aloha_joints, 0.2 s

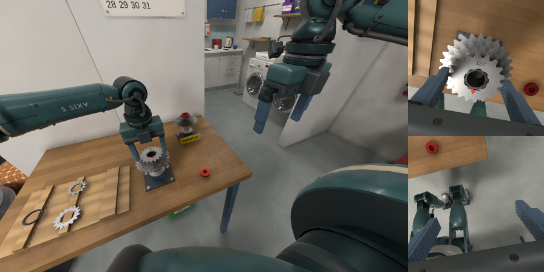R joints 0 113 35 125 -51 102 -133, 279 -309 299, 0 0 -100, 0 -100 0, 110. L joints 102 9 -97 79 -78 87 69, 479 -13 140, 0 0 -100, 0 -100 0, 76. Torso joints 327. Base. Camera 108 -37 467, 71 -33 -62, -42 -91 0
[1.773, 0.162, -1.701, 1.384, -1.356, 1.515, 1.203, 0.69, -0.007, 1.975, 0.610, 2.178, -0.885, 1.776, -2.330, 1.00, 0.327, 0.000, 0.000, 0.000]

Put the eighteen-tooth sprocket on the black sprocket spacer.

[1.770, 0.162, -1.703, 1.385, -1.359, 1.511, 1.203, 0.60, -0.007, 1.975, 0.610, 2.178, -0.885, 1.776, -2.330, 1.00, 0.327, 0.000, 0.000, 0.000]
